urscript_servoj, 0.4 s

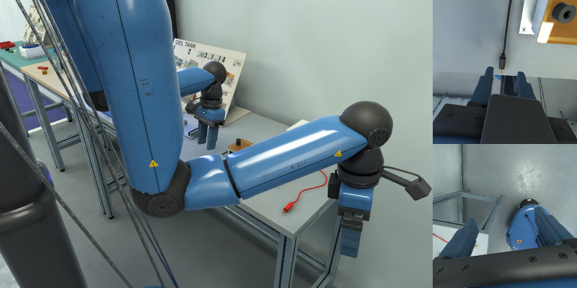R joints 26 -6 115 0 -103 -147, 385 -363 161, 10 -5 -99, -85 -52 -6, 94. L joints -5 0 94 3 -105 11, 396 174 81, -19 -4 -98, 9 -100 2, 38. Torso joints 830. Base. Camera -57 -587 619, 46 72 -52, 83 -55 -3
servoj([0.4508, -0.0961, 2.0142, 0.0003, -1.8019, -2.5705]) # right
rq_move(0) # right
servoj([-0.0914, 0.0084, 1.6416, 0.0594, -1.8373, 0.1855]) # left
rq_move(151) # left
set_torso([0.830])
set_base([0.000, 0.000, 0.0000])

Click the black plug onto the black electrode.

servoj([-0.0910, 0.0045, 1.5815, 0.0511, -1.7899, 0.2355]) # left
set_base([0.000, 0.000, 0.0001])
